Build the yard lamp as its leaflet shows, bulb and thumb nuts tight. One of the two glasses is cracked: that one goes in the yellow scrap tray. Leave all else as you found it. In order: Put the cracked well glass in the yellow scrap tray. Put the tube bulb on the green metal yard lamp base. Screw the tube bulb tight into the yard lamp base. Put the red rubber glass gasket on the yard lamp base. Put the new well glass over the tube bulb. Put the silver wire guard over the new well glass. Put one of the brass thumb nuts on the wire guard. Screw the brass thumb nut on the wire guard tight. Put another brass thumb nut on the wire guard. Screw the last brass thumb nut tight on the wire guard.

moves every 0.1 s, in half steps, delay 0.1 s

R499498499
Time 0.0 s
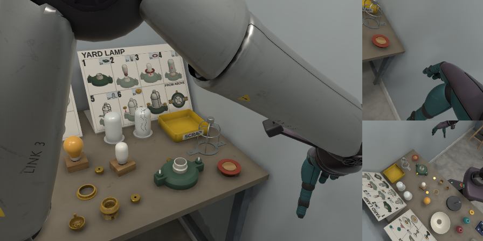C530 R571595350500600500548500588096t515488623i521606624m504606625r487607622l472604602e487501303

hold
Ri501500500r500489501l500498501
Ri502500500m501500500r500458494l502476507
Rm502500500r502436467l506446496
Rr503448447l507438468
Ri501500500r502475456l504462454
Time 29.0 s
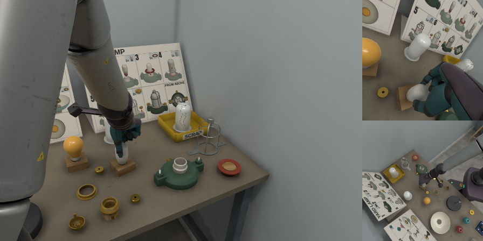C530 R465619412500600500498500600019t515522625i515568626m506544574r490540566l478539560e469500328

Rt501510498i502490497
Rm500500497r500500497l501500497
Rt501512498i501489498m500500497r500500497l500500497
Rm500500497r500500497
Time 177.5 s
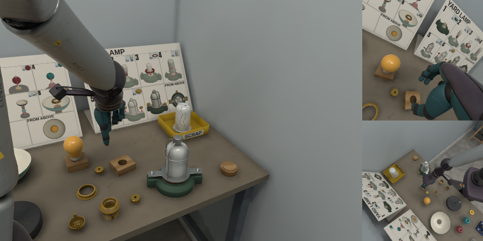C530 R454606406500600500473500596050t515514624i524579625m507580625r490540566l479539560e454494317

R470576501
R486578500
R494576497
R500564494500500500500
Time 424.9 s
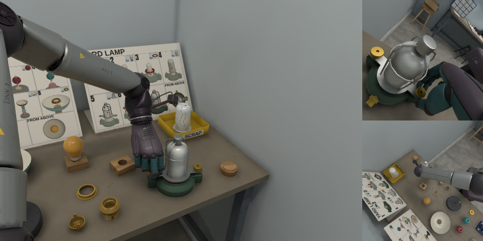C530 R490625395499600500540500408018t515528624i523561625m506562625r490540563l479539557e425527363

R500498497501504499500m500489495r500500497l500500498
R500498497500506500500r500500497l500500498
R500498497500508500500t502523492i499488496m500487494l500500498
R500498497500508500500t503526491i498487496m499486494r500501497l500501498
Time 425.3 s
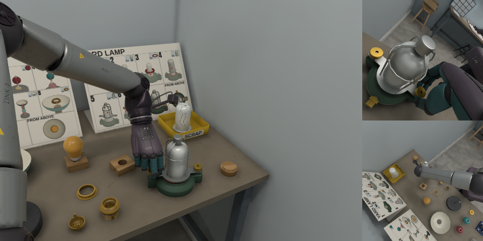C530 R490625395500600500537500407018t515528624i523561625m506562625r490540559l479540554e425528363

R500498497500508500500t503529489i498486495m499485493l500501498
R500500497500508500500
Rr500501499l500501499
R500498497500506500500t504529489l500501499
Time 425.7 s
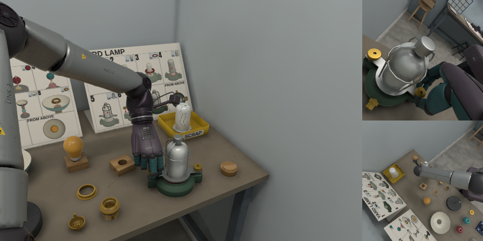C530 R490625395500600500533500406017t514529624i524560625m506562625r490541557l479541552e426528364

R500498497500508500500
R500498497500508500500t505529489r499501499
R500500497500508500500
R500500497500508500500
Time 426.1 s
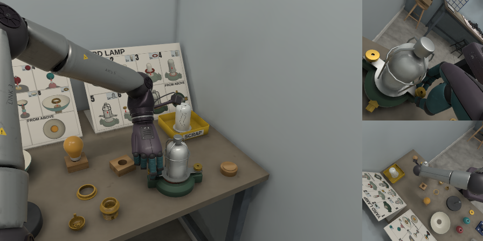C530 R490625395500600500530500405017t513529624i524560625m506562625r490542557l478542551e427529364

R500498497501508501500
R500498497501508501500
hold
R500498497500506500500
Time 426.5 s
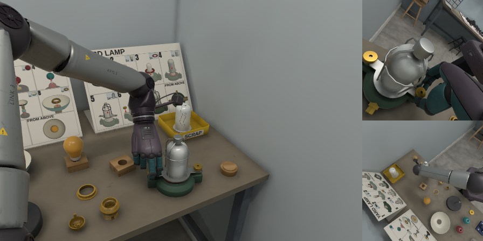C530 R490625395500600500526500404017t513529624i524560625m506562625r490542556l478542551e427529365

hold
hold
Rt507529489m499484493r500501499
hold
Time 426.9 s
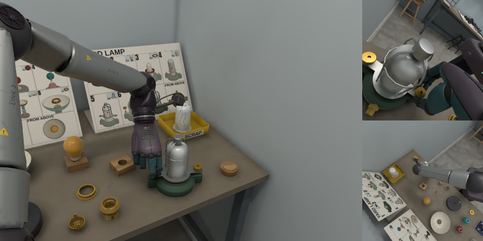C530 R490625395500600500525500403017t513529624i524560625m506562625r490542556l478542551e428529365

hold
R500498497500502500500
R500498497500504500500
R500500497500506500500
R500500497500508500500
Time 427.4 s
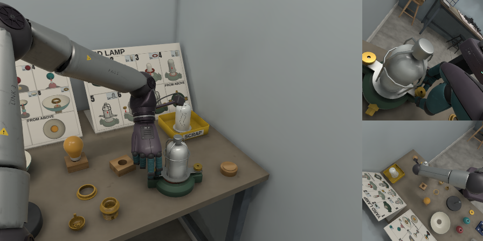C530 R490625395500600500524500403016t513529624i524560625m504561625r490543556l478542551e428529365

R500498497500508500500
R500498497500508500500t508529488
R500498497500508500500
R500498497500508500500
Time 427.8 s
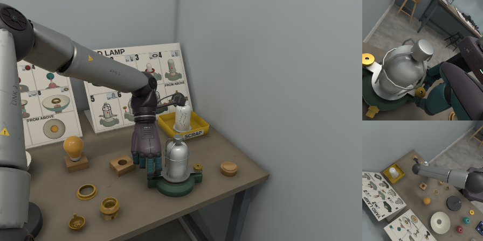C530 R490625395500600500520500402016t513529624i524560625m504561625r490543556l478542551e428530366

R500498497501508501500
R500500497501508501500
R500500497500508500500
R500498497500508500500
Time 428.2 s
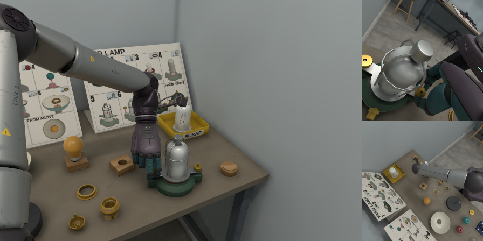C530 R490625395500600500516500401016t513529624i524560625m504561625r490543556l478542551e429530366

hold
R500498497500506500500
hold
R500498497500504500500
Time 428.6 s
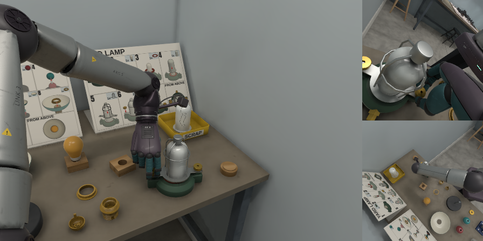C530 R489625395500600500513500401016t512529624i524560625m504561625r490543556l478542551e429530366

R500498497501504501500t510529488i497486494m501485492
hold
R500498497501504501500
R501498496501504499500
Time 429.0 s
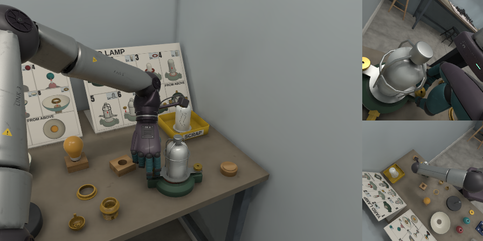C530 R489625395499600500512500401016t513529624i525560625m506561625r490543556l478542551e430530367

hold
R503498497500504500500
R501498499500504500500
Rt511530488
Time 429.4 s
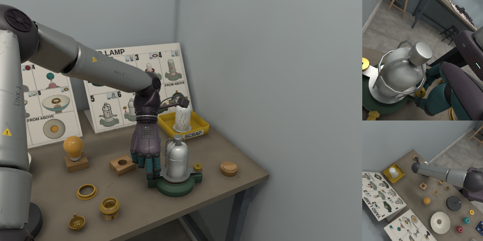C530 R489625394500600500510500401016t513529624i525560625m506561625r490543556l478542551e430530367

hold
hold
Rt511536483i495483493m499481490
Rt506537482i495482492m499480489
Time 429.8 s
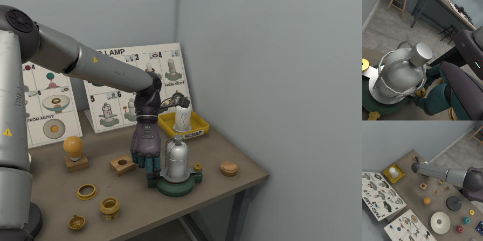C530 R489625395500600500509500400016t518529624i525560625m506561625r490543556l478542551e430531367

hold
R501498499
Ri498482493
hold
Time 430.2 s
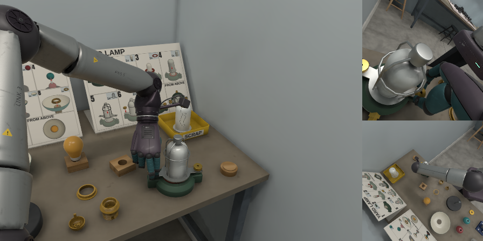C530 R490625394500600500509500400017t518529624i523560625m510562625r490543556l478542551e430530367

hold
R501498499500506500500
R501498499500512500500
R500500497500516500500
R500500497500516500500
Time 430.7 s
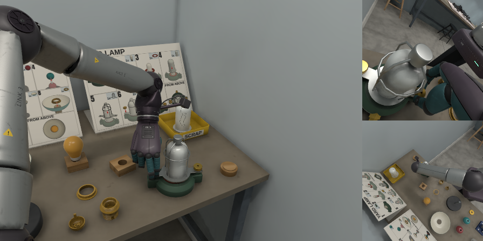C530 R490625394500600500505500400017t517529624i523560625m510562625r490543556l478542551e431531367

R499500499501518501500t505538482i497484493m495478488
R499500499501516501500
hold
R497498497500508500500t507537482m502481490
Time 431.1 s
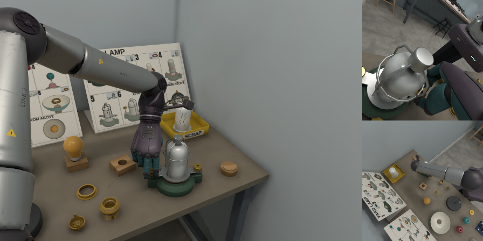C530 R490625395500600500497500400015t516530624i523561625m502559624r490543556l478542551e432532368

R497498497500504500500
hold
hold
Rt503537482i498482493
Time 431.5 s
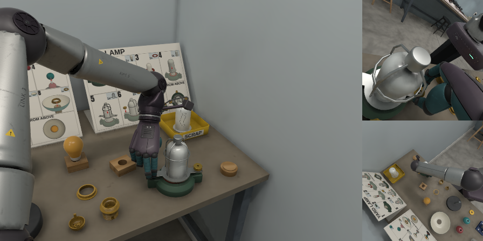C530 R489625394500600500495500400017t519529624i524561625m509561624r490543556l478542551e432532368

Rt501520493i499490497m497490496
Rt500501500i499500500m500499500
Rt500498500i499502500m501502500
Rt500496500i499504500m502504500
Rt500491500i500510500m500511500r500499502l500499501
R503500497t498489500i500513500m499514500r500497503l501497503
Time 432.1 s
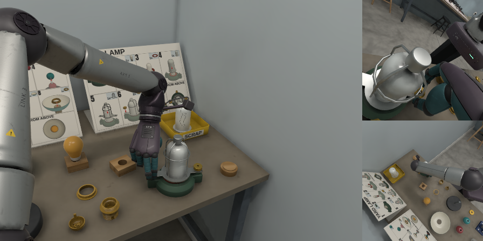C530 R489625395500600500495500400027t518524624i523567625m510566625r490542556l478542551e432532368

Rt498493500i500509500m499510500r500498506l500499504
Rt498498500m498504500r500499504l500499503
Rt498501500m497500500r500500503l500501504
Rm498499500r500500502l501499504
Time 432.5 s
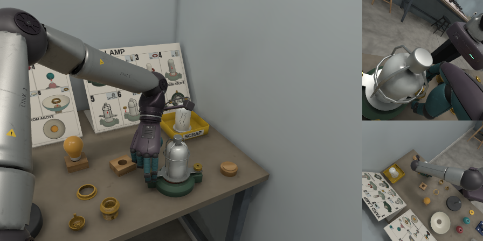C530 R489625394500600500495500400043t516517624i523575625m508576625r490540561l478540555e432532368

Rr500500502l501499504
Rr500500502
Rr500500502
Rr500500502
Rr500500502
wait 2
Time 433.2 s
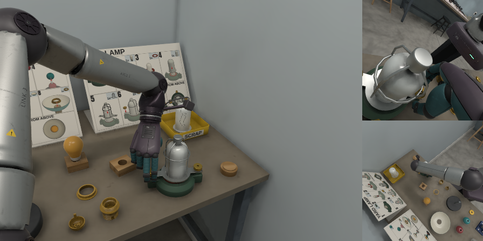C530 R489625394500600500495500400042t515518624i523575625m507576625r490540566l479539559e432532368

R501496499500496500500
R501494499500490500500
R500492497500484500500
R500492497500476500500m500501500
R500490497500470500500
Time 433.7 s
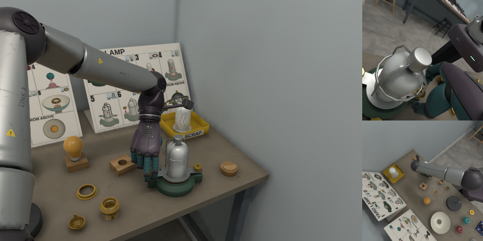C530 R489624394500600500501500400042t515518624i523575625m507576625r490540566l479539559e431531367

R500488497500466500500t500499500i500501500
R500486497500464500500
R499486499500464500500
R500486497500466500500
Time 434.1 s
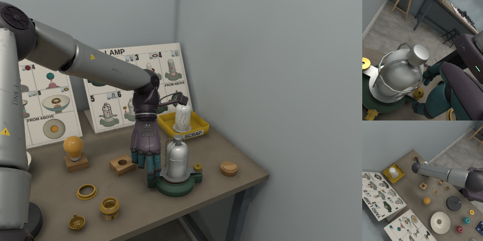C530 R489622394500600500520500402044t515517624i523576625m507576625r490540566l479539559e428528364

R500488497500468500500
R500490497500474500500
R500492497500480500500
R500496497
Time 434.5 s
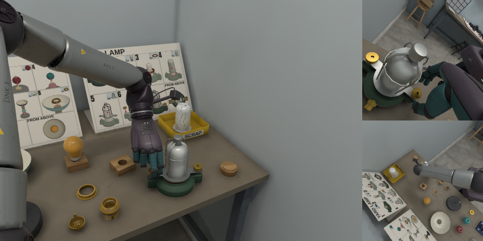C530 R489621394500600500538500407044t515517624i523576625m507576625r490540566l479539559e426525362

hold
hold
hold
R500486497t500499500i500501500m499501500
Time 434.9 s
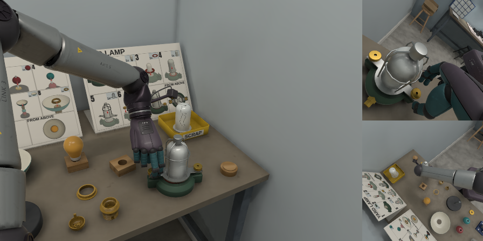C530 R489621394500600500540500408044t515517624i523576625m507577625r490540566l479539559e425525361

R497474497t500498500i500502500m499502500
R496454496501498499500m500502500
R493438496t500496500i500503500m500503500
R490420496500496500500t500497500
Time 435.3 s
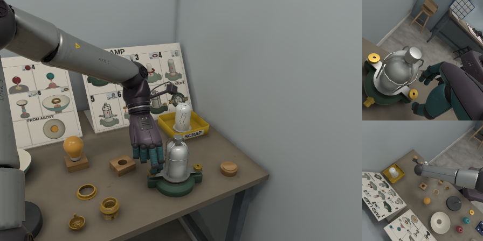C530 R488615394500600500540500408048t515515624i523578625m506579625r490540566l479539559e425522358

R490406496500496500500t500496500i500504500m500504500
R489398494500496500500
R489398494501496501500t500497500i500504500m500504500
R490402493500496500500m500502500
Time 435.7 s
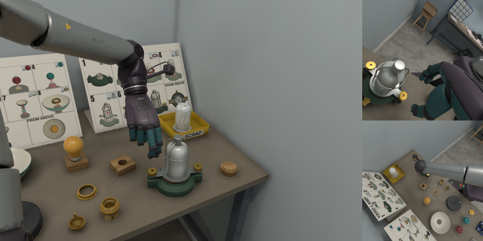C530 R487599394500600500542500409056t515511624i523582625m506583625r490540566l479539559e424515351

R494408492500494500500t500497500i500503500m500503500
R506428486500484500500
R518448482500472500500t500497500i500503500m500503500
R530472476500462500500
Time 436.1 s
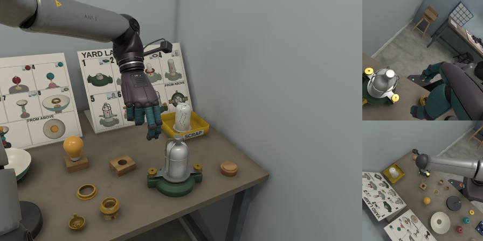C530 R487586392500600500549500413062t515509624i523586625m506586625r490540566l479539559e425509343

R537486475500458500500t500497500i500503500m500503500
R541496473500456500500
R542498472500454500500t500497500i500502500m500503500
R542498472500454500500
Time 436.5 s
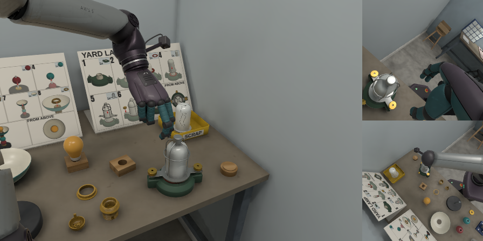C530 R494585388499600500571501430068t515505624i523589625m506589625r490540566l479539559e427504336

R542498472500454500500t500497500i500503500m500502500
R542498472500454500500i500502500
R542498472501454499500t500497500i500503500m500502500
R542498472501454499500
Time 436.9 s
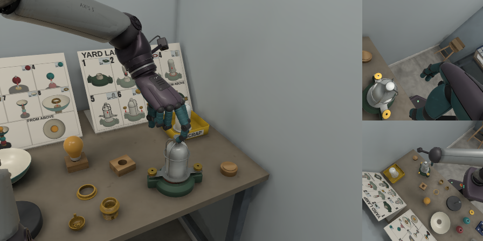C530 R500585384499600500585501448073t515503624i524591625m506591625r490540566l479539559e431499327

R542498472501454499500t500497500i500503500m500503500
R542498472499454499500
R542498472500454500500t500497500i500503500m500503500
R544498470500454500500
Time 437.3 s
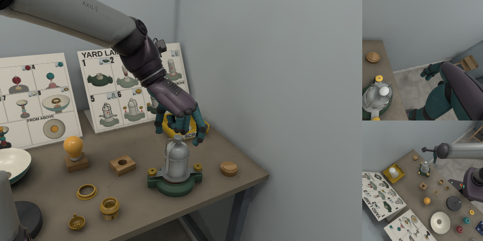C530 R507584380499600500596500472079t515500624i524594626m506594625r490540566l479539559e436495318

R544498470501454499500t500497500i500502500m500503500
R544498470501454499500
R542498472501454499500t500497500i500502500m500503500
R542498472501454499500i500502500
